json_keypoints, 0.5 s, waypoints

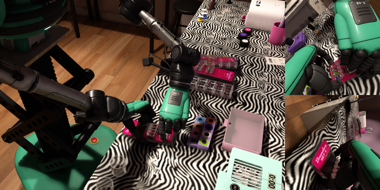R 473 -102 14, 57 4 -82, -7 100 0, 38, tips 13 10 124, 14 82 125, 6 44 71, -10 40 63, -21 39 57. L 533 -99 35, 0 0 -100, -7 100 0, 27, tips 15 -19 125, 16 -75 125, 6 -45 63, -10 -43 56, -22 -42 51. Camera 658 -594 614, -28 70 -66, 93 37 0
{"right": {"points": [404.3, -107.3, 112.1, 475.1, -131.3, 13.8, 471.1, -73.1, 14.0], "thumb": [12.9, 9.6, 124.1], "index": [13.8, 81.9, 125.0], "middle": [6.2, 43.8, 70.8], "ring": [-9.6, 40.1, 63.3], "little": [-20.7, 39.1, 57.1]}, "left": {"points": [532.8, -98.8, 155.3, 531.2, -75.6, 35.3, 534.5, -122.1, 35.3], "thumb": [15.5, -18.6, 124.5], "index": [15.5, -75.1, 125.4], "middle": [6.2, -45.2, 62.6], "ring": [-9.9, -43.5, 55.7], "little": [-22.1, -42.2, 51.0]}}

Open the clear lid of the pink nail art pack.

{"right": {"points": [404.8, -107.5, 110.3, 475.0, -124.2, 11.9, 471.9, -80.8, 12.0], "thumb": [17.1, 42.5, 118.4], "index": [18.1, 50.1, 118.6], "middle": [6.3, 43.9, 65.8], "ring": [-9.6, 40.1, 58.3], "little": [-20.4, 39.2, 53.6]}, "left": {"points": [533.0, -98.9, 159.2, 532.0, -84.4, 39.2, 534.0, -113.2, 39.2], "thumb": [16.8, -42.6, 118.6], "index": [17.9, -52.3, 119.5], "middle": [6.2, -45.4, 63.3], "ring": [-10.0, -43.2, 55.8], "little": [-21.8, -42.2, 51.0]}}
